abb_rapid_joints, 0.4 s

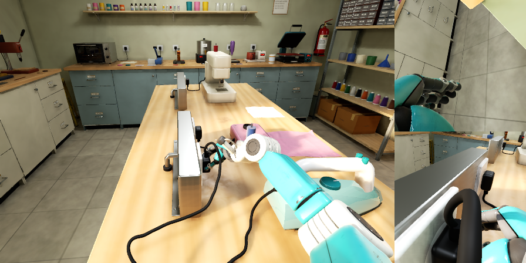R joints 13 63 19 70 81 -49 29, 385 -451 78, 57 47 -67, 68 -74 6, 30, tips 6 10 81, 14 49 83, 3 49 83, -7 28 37, -15 28 33. L joints 10 0 -50 131 -25 -107 38, 252 -14 -19, 0 0 -100, -100 0 0, 63, tips 10 8 81, 14 -69 82, 3 -70 83, -8 -70 80, -19 -69 68. Torso joints 325. Head -50 25. Camera 100 -79 388, 58 -69 -43, -77 -64 0
T_ROB_R: MoveAbsJ [12.9,63.2,19.1,70.4,80.8,-48.8,28.9], vmax, fine, tool0;
T_ROB_R: g_MoveTo 29.6;
T_ROB_R: Set_thumb [5.8,10.0,81.1];
T_ROB_R: Set_index [14.1,49.4,82.5];
T_ROB_R: Set_middle [2.7,49.5,82.7];
T_ROB_R: Set_ring [-7.1,28.3,36.8];
T_ROB_R: Set_little [-14.6,28.1,33.4];
T_ROB_L: MoveAbsJ [9.8,0.3,-50.3,131.3,-25.4,-106.9,37.6], vmax, fine, tool0;
T_ROB_L: g_MoveTo 63.4;
T_ROB_L: Set_thumb [9.9,7.6,81.3];
T_ROB_L: Set_index [13.9,-69.4,82.1];
T_ROB_L: Set_middle [2.7,-69.7,82.7];
T_ROB_L: Set_ring [-8.3,-70.3,80.2];
T_ROB_L: Set_little [-18.6,-68.6,67.6];
Set_torso [324.8];
Set_head [-50.1,24.9];

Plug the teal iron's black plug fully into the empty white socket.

T_ROB_R: MoveAbsJ [11.6,62.8,21.5,69.1,82.8,-49.4,25.6], vmax, fine, tool0;
T_ROB_R: g_MoveTo 14.5;
T_ROB_R: Set_thumb [16.5,54.8,54.6];
T_ROB_R: Set_index [13.1,23.9,72.6];
T_ROB_R: Set_middle [3.3,25.8,71.2];
T_ROB_R: Set_ring [-7.2,28.4,36.8];
T_ROB_R: Set_little [-14.3,28.1,33.3];
T_ROB_L: MoveAbsJ [9.9,-0.1,-50.9,131.1,-25.9,-107.1,37.7], vmax, fine, tool0;
Set_head [-50.1,25.0];
